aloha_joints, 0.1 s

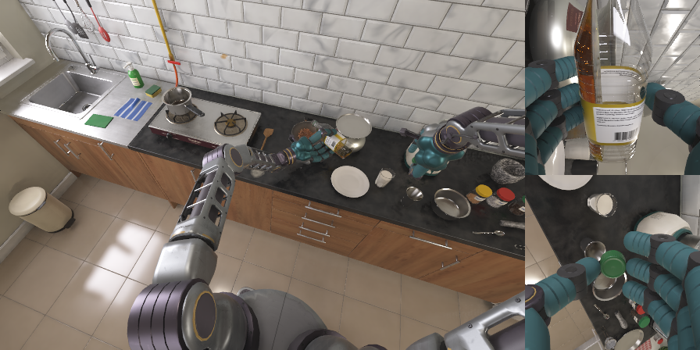R joints 17 25 12 107 118 -28 -127, 788 -357 388, 46 -10 -88, 85 -23 47, 33, tips 0 -31 232, 37 26 234, 0 30 235, -37 26 234. L joints 19 94 14 52 98 54 17, 1021 -34 143, 70 -71 1, -1 1 100, 73, tips 0 52 232, 37 -49 234, 0 -50 235, -37 -49 234. Torso joints 355. Camera 48 21 1136, 53 18 -83, 32 -95 0
[0.336, 1.643, 0.237, 0.909, 1.715, 0.937, 0.290, 0.36, 0.000, 0.052, 0.232, 0.037, -0.049, 0.234, 0.000, -0.050, 0.235, -0.037, -0.049, 0.234, 0.292, 0.445, 0.202, 1.876, 2.061, -0.487, -2.210, 0.16, 0.000, -0.031, 0.232, 0.037, 0.026, 0.234, 0.000, 0.030, 0.235, -0.037, 0.026, 0.234, 0.355]

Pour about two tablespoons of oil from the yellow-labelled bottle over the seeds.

[0.338, 1.640, 0.238, 0.915, 1.716, 0.938, 0.286, 0.29, 0.000, 0.027, 0.225, 0.037, -0.035, 0.232, 0.000, -0.035, 0.232, -0.037, -0.035, 0.232, 0.292, 0.445, 0.202, 1.876, 2.061, -0.487, -2.210, 0.09, 0.000, -0.029, 0.232, 0.037, 0.026, 0.234, 0.000, 0.027, 0.234, -0.037, 0.027, 0.234, 0.355]
